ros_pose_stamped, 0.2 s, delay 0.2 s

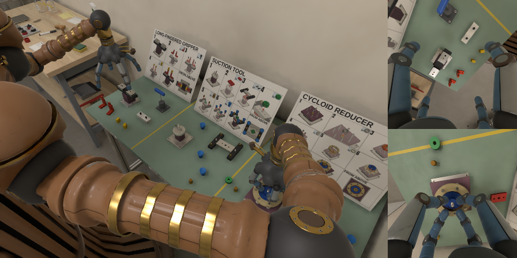R 625 -407 102, 0 0 -100, 71 -70 0, 33, tips 0 -27 179, 27 0 179, 1 26 179, -26 0 179. L 449 446 214, 0 0 -100, 0 -100 0, 195, tips 0 110 179, 110 0 179, 0 -110 179, -110 0 179. Base. Camera 184 -621 900, 37 57 -73, 81 -59 -6
right_pose: {position: {x: 0.6249, y: -0.4074, z: 0.1018}, orientation: {x: -0.922, y: -0.387, z: 0.001, w: 0.001}}
right_gripper: {position: 0.0332}
right_thumb: {thumb_x: 0.0000, thumb_y: -0.0269, thumb_z: 0.1787}
right_index: {index_x: 0.0265, index_y: 0.0002, index_z: 0.1790}
right_middle: {middle_x: 0.0005, middle_y: 0.0259, middle_z: 0.1789}
right_ring: {ring_x: -0.0263, ring_y: 0.0000, ring_z: 0.1788}
left_pose: {position: {x: 0.4495, y: 0.4460, z: 0.2141}, orientation: {x: -1.000, y: 0.000, z: 0.001, w: 0.001}}
left_gripper: {position: 0.1954}
left_thumb: {thumb_x: 0.0000, thumb_y: 0.1098, thumb_z: 0.1788}
left_index: {index_x: 0.1098, index_y: 0.0000, index_z: 0.1788}
left_middle: {middle_x: 0.0000, middle_y: -0.1098, middle_z: 0.1788}
left_ring: {ring_x: -0.1098, ring_y: 0.0000, ring_z: 0.1788}
base: {forward: 0.0000, left: 0.0000, turn_left: 0.000}

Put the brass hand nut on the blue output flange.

right_pose: {position: {x: 0.6246, y: -0.4068, z: 0.1124}, orientation: {x: -0.922, y: -0.386, z: -0.001, w: 0.000}}
right_gripper: {position: 0.0338}
right_thumb: {thumb_x: 0.0000, thumb_y: -0.0272, thumb_z: 0.1787}
right_index: {index_x: 0.0264, index_y: 0.0004, index_z: 0.1790}
right_middle: {middle_x: 0.0005, middle_y: 0.0256, middle_z: 0.1786}
right_ring: {ring_x: -0.0266, ring_y: 0.0000, ring_z: 0.1789}
left_pose: {position: {x: 0.4493, y: 0.4461, z: 0.2141}, orientation: {x: -1.000, y: 0.000, z: 0.001, w: 0.001}}
base: {forward: 0.0000, left: 0.0002, turn_left: 0.000}
